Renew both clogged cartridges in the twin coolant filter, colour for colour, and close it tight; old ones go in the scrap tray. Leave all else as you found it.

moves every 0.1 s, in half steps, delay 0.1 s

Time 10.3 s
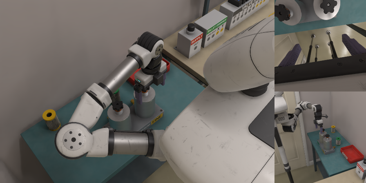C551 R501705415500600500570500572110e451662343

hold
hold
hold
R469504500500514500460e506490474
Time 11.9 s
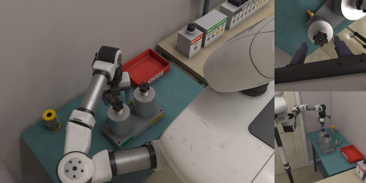C551 R471714414500600500598500521070e453672327

hold
hold
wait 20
R500504500
R502518501500502500500
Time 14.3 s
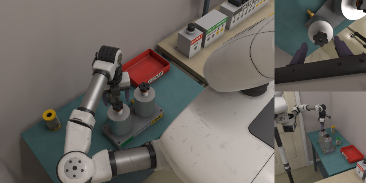C551 R471714414500600500598500521070e453672327

R503534500
R501542498500502500500
R501540498500502500500
R501526498
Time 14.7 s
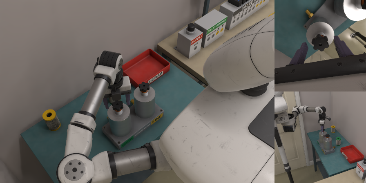C551 R471721414500600500598500520070e452675326

hold
R500500500
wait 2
R500500500500500500460
R500500500500500500460
R500500500500500500460
hold
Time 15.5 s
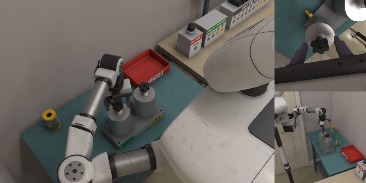C551 R471723414500600500598500520070e452677326

hold
R500500500500500500460
R500500500500500500460
R502500501500500500490
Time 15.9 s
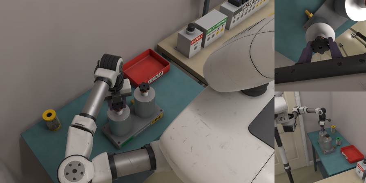C551 R471723414500600500598500520041e452677326

R502500501500500500490
R502500501500500500490
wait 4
R500500500500484500500
R500500500500470500500
R501500498500460500500
R503500500500460500500
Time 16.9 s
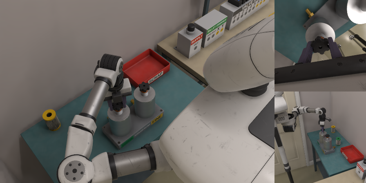C551 R471723414500600500596500529040e452676326

R503500500500460500500
R503500500500460500500
R503500500500460500500
R503500500500454500500
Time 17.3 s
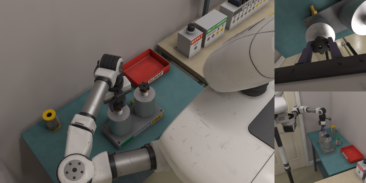C551 R471723414500600500584500554040e453675326

R503500500500432500500
R503500500500408500500
R503500500500394500500
R503500500500390500500
